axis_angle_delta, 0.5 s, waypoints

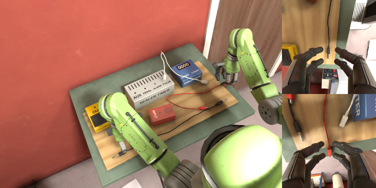R 523 -260 50, 1 8 -100, 98 -20 0, 20, tips 18 -19 145, 18 16 145, -18 18 145, -18 -18 145. L 448 306 106, 0 0 -100, -100 0 0, 30, tips 18 23 147, 18 -23 147, -18 -22 147, -18 23 147. Base. Camera 25 379 956, 56 -23 -80, -47 -88 -8

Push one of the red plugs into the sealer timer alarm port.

right position: 0.2 -0.1 -3.2; rotation: -0.40 0.91 0.13 0.3; gripper: 2.5; thumb: 0.0 -0.2 0.1; index: 0.0 0.4 0.1; middle: 0.0 0.2 0.1; ring: 0.0 -0.2 0.1
left position: 0.0 0.1 0.0; rotation: -0.83 -0.52 0.18 0.6; gripper: 3.0; index: 0.0 0.0 0.0; middle: 0.0 -0.1 0.0; ring: 0.0 -0.1 0.0
base: 0.0 0.0 0.0
